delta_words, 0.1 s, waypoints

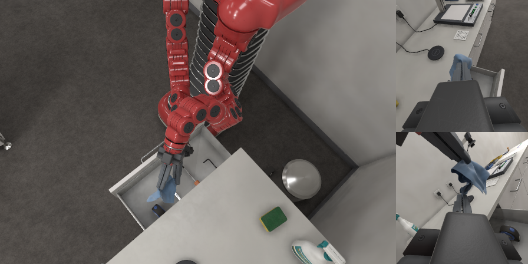R 18 1070 201, -6 -7 -100, -77 63 1, 2. L -35 999 175, -26 61 -75, -91 10 40, 2. Camera 1395, 9 93 35, 100 -9 0

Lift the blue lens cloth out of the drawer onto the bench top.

R left 1 up 2 away 2 tipright 5 close 2 L left 8 down 2 tipnear 1 cw 2 close 2
